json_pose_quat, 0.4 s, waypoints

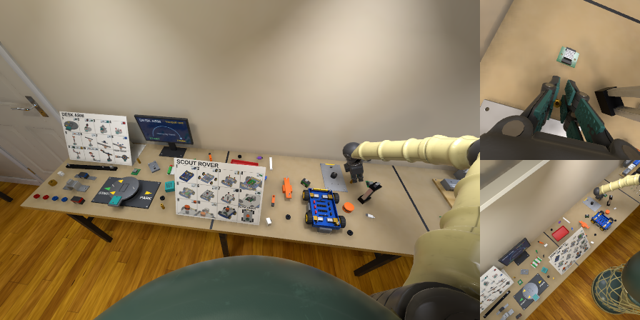R 646 -771 819, -12 -46 -88, -96 26 0, 13. Base. Camera 129 -16 1671, 66 -12 -74, -18 -98 0
{"arm": {"position": [0.646, -0.771, 0.819], "rotation": [0.193, 0.588, -0.771, 0.150], "gripper": 0.013}, "base": [0.000, 0.000, 0.000]}

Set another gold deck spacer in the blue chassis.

{"arm": {"position": [0.646, -0.771, 0.847], "gripper": 0.000}}
